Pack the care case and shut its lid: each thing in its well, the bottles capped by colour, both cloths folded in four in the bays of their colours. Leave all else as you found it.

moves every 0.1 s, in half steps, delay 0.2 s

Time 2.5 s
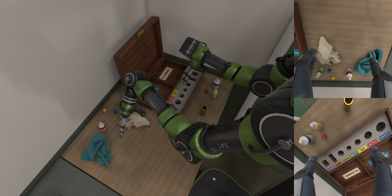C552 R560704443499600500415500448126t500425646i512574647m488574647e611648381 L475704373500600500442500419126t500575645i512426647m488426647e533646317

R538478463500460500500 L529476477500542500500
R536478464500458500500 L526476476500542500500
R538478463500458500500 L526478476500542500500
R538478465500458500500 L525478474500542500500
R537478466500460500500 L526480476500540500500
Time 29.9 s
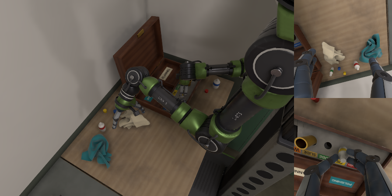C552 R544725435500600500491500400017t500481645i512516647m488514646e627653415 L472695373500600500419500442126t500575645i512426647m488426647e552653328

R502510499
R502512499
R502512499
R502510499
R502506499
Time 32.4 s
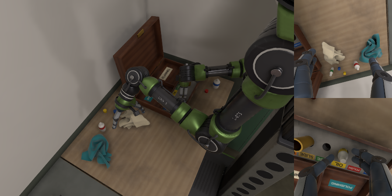C552 R544729436500600500491500400041t500471645i512529647m488529647e626654415 L472695373500600500419500442126t500575645i512426647m488426647e552653328

hold
R502478499t500492500i500508500m500508500
R502456499t500491500
R506432499500502500500
R513424503500504500500
R530434510500512500500
R545454518500520500500
R562474525500530500500
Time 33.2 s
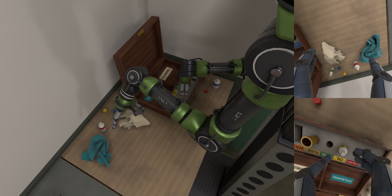C552 R544719436499600500490500401057t500462645i512536647m488536647e628653415 L472695373500600500419500442126t500575645i512426647m488426647e552653328

R573488530499534498500
R580494534499536498500
R580498534502538499500
R580498534502538499500
R580498534502538499500
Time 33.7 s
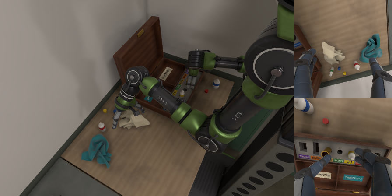C552 R557713441500600499470499405058t500462645i512537647m488537647e637652413 L472695373500600500419500442126t500575645i512426647m488426647e552653328

R580498534500536500500
R580498534502536499500
R580498534502538499500
R580498534502538499500
R581500533501534497500
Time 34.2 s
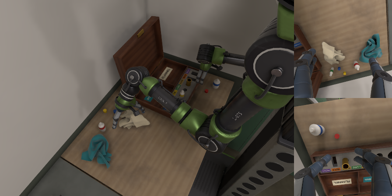C552 R574713449499600499444499417058t500462645i512537647m488537647e645649405 L472695373500600500419500442126t500575645i512426647m488426647e551653328

R580504531502530499500
R576512527502522499500
R569518522502516499500
R556520514
R541516511
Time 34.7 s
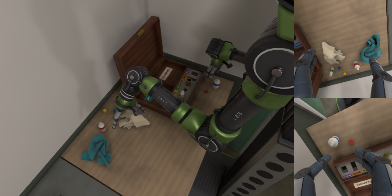C552 R591713456499600500426500433058t500462645i512537647m488537647e646646393 L472695373500600500419500442126t500575645i512426647m488426647e551653329

R525510505
R512504501500500500500
hold
hold
hold
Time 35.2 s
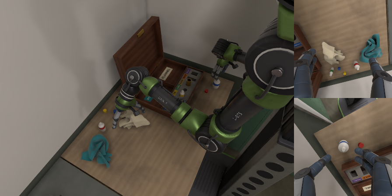C552 R599717459500600500423500436058t500462645i512537647m488537647e645645386 L472695373500600500419500442126t500575645i512426647m488426647e551653329

R502508499
R502518499
R502528499
R502536499
R502538499
R503540496
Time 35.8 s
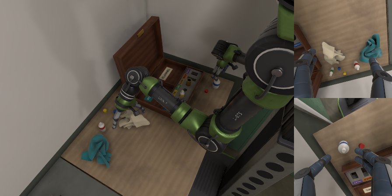C552 R599719458500600500423500436058t500462645i512537647m488537647e644645387 L472695373500600500419500442126t500575645i512426647m488426647e551653328

R503538496
R503534496
R502526499
R502518499
hold
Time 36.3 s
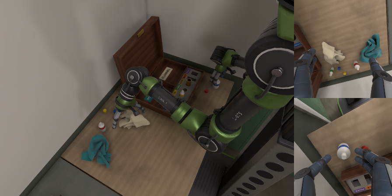C552 R599728458500600500423500436058t500462645i512537647m488537647e643646388 L472695373500600500419500442126t500575645i512426647m488426647e551653328

hold
R502500499
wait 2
Rt500505500i500495500m500495500
hold
Rt500505500i500495500m500495500
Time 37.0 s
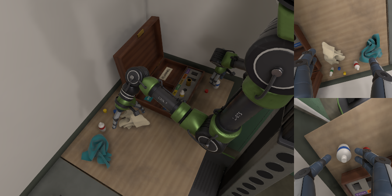C552 R599730458500600500423500436058t500462645i512537647m488536647e643646389 L472695373500600500419500442126t500575645i512426647m488426647e551653328

Rt500505500i500495500m500495500
Rt500504500i500495500m500495500
Rt500504500i500495500m500495500
Rt500504500i500495500m500495500
Rt500504500i500495500m500495500
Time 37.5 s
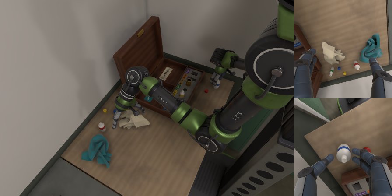C552 R600730458500600500423500436044t500469645i512530647m488530647e643646389 L472695373500600500419500442126t500575645i512426647m488426647e551653328

Rt500504500i500495500m500495500
Rt500504500i500495500m500495500
Rt500504500i500495500m500495500
Rt500502499i500498499m500498499
Rt500507498i500494498m500495498
Rt500513496i500490497m500491497
Rt500514496i500490497m500490497
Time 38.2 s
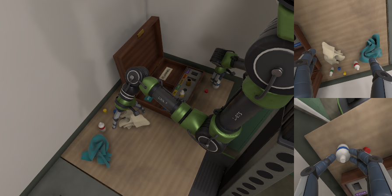C552 R599730458500600500423500436031t500474645i512522647m488522647e643646389 L472695373500600500419500442126t500575645i512426647m488426647e551653328

Ri500489497m500489497
Rt500513496
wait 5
R498478496
R496456496500498500500
R489432492500494500500
R485424487500490500500
R476430479500484500500
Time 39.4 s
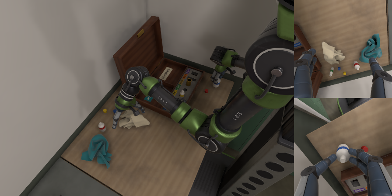C552 R599727458500600500424500436029t500476645i512522647m488522646e644646388 L472695373500600500419500442126t500575645i512426647m488426647e551653328

R468446471500478500500
R457466463500470500500
R452478457500466500500
R448486454500462500500t500511496i500491497m500491497
R448488454500462500500t500506499i500494499m500494499
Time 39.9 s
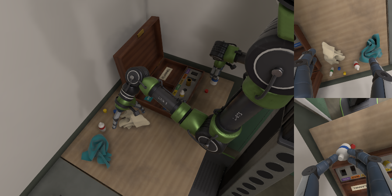C552 R592714453500600501435501424014t500484643i512515645m488515645e651644392 L472695373500600500419500442126t500575645i512426647m488426647e551653329

R503500501500502500500t500494505i500503503m500503503
Rt500495505i500502503m500502503
R527504518t500497503i500500502m500501502
Rt500503501i500497501m500497501
Rt500504500i500496500
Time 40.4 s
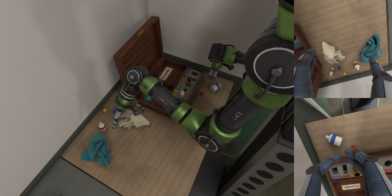C552 R588713450501600501441501419010t500485645i512512646m488513646e654644398 L472695373500600500419500442126t500575645i512426647m488426647e551653329

Rt500504500i500495500m500496500
Rt500505500i500495500m500495500
Ri500495500m500495500 B498500500
Rt500504500i500497500m500496500 B488500500
Rt500504499i500496499m500497499 B473500500
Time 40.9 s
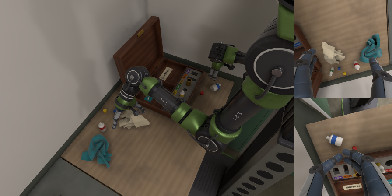C552 R589713450501600501441501419000t500490645i512507647m488508646e654644397 L472695373500600500419500442126t500575645i512426647m488426647e551653328

Rt500509496i500493497m500493497 B459500500
Rt500513493i500489495m500490495 B449500500
B446500500
B451500500
Rt500510495 B462500500
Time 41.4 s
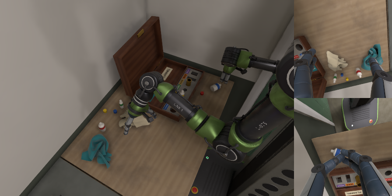C552 R605713440501600501441501420000t500496644i512502646m488503645e668644389 L489695364500600500419500442126t500575645i512426647m488426647e566653320

B478500500
hold
hold
hold
hold
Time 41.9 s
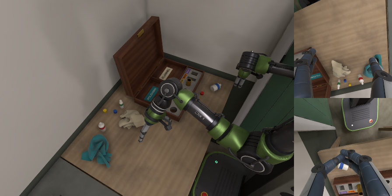C552 R617713434500600501441501419000t500497643i512502646m488503645e682644381 L501694357500600500419500442126t500575645i512426647m488426647e580653313

hold
hold
hold
hold
hold
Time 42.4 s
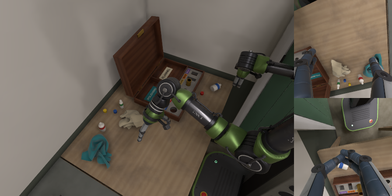C552 R617713434501600501441501419000t500497643i512502646m488503645e682644381 L501694357500600500419500442126t500575645i512426647m488426647e580653312

hold
hold
hold
R500500500501508502500
R494504505503516505500t500500499i500501499m500501500
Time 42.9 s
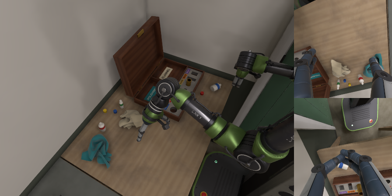C552 R616713434501600501441501419000t500497643i512502646m488503645e682644381 L500695358500600500419500442126t500575645i512426647m488426647e580653313

R487506511504526507500t500480502i500521501m500521502
R485508514504534509500t500468503i500530502m500532502
R481510516504538509500t500467502i500533501m500528501
R483510515504538509500t500479500i500522500m500521500
R484510517506538508500i500512499
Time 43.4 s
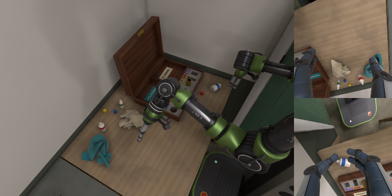C552 R614714436497600503428500430033t500474646i512523647m488524648e679645381 L500695357500600500419500442126t500575645i512426647m488426647e580653313

R486510516507538510500
R485510514505538511500
R482510513505538511500
R482510513504540509500
R483510515504540509500
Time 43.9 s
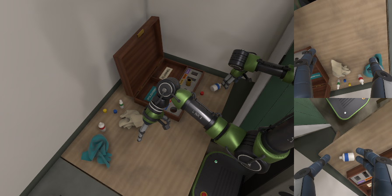C552 R610716440491599509412497453063t500459646i512540647m488539647e673648383 L500695357500600500419500442126t500575645i512426647m488426647e580653313

R483510515504538509500
R483510515505538511500
R483508515505538511500
R483510515505538511500
R482510513504538509500
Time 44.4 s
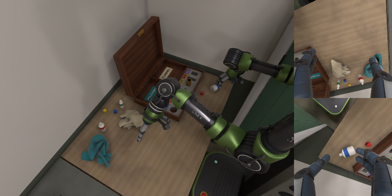C552 R606719443488598516402491481064t500459646i512540647m488539647e668650385 L500695357500600500419500442126t500575645i512426647m488426647e580653313

R482510513504538509500
R484508513503538510500
R487508511501538511500
R493508508498540510500
R496506504496540509500
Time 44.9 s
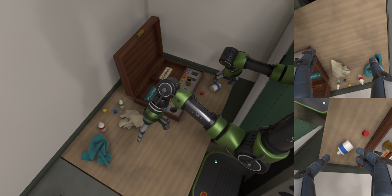C552 R602721447487596523402484509064t500459646i512540647m488539647e663651387 L500695357500600500419500442126t500575645i512426647m488426647e580653312

R497506504496538509500
R499508503495538507500
R499508503494538510500
R497506504494538510500
R499504503494538510500
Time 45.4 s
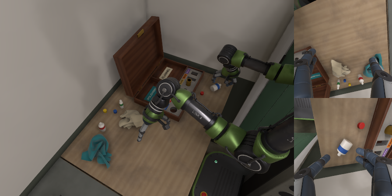C552 R601723448487596524410479538064t500459646i512540647m488539647e659652388 L500695357500600500419500442126t500575645i512426647m488426647e580653312

R499506503494538510500
R498506501494538510500
R498506501494538510500
R498506501493538508500
R499506503495538507500
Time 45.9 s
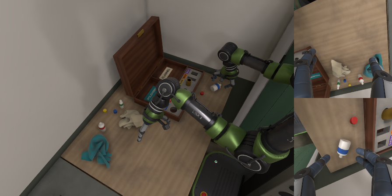C552 R600725449487596523427475563064t500459646i512540647m488539647e657653388 L500695357500600500419500442126t500575645i512426647m488426647e580653312

R499506503496536509500
R499506503496532509500
R500504500496524506500
R500502500497518504500
hold
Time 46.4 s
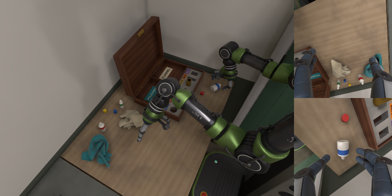C552 R600726450487597523448474581064t500459646i512540647m488539647e655653388 L500695357500600500419500442126t500575645i512426647m488426647e580653312

hold
hold
Rt500504500i500496500m500497500
R500502500498500501500i500497499m500497499
R500506500t500503500i500497500
R499510503497500499500t500504499i500497500m500496499
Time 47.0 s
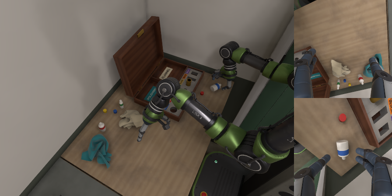C552 R599726450488597523453474584061t500461646i512539647m488538647e655653388 L500695357500600500419500442126t500575645i512426647m488426647e580653312

R499512503497500499500t500501499i500499500m500499500
R497512504497500499500
R496512502497500499500t500499500
R496512502497500499500
R496512502496500497500
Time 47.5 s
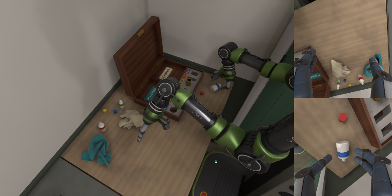C552 R599729450488597521453476585055t500464645i512536646m488535646e653653390 L500695357500600500419500442126t500575645i512426647m488426647e580653312

R497512504
R499512503496500497500
R498512501
R498512501495500498500
R498512501
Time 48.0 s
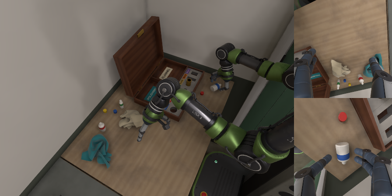C552 R598732451490598518453479586056t500463645i512536646m488536646e651654392 L500695357500600500419500442126t500575645i512426647m488426647e580653312

R499512503495500498500
R501514502495500498500
R499512503495500498500
R501512502496500497500
R500510500496500497500
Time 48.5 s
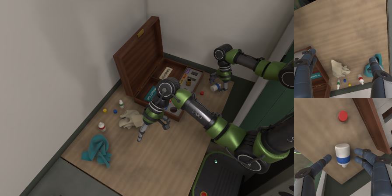C552 R597734452491598515453482586056t500463645i512536646m488536646e648654395 L500695357500600500419500442126t500575645i512426647m488426647e580653312

R500510500496500497500
R500506500
hold
hold
hold
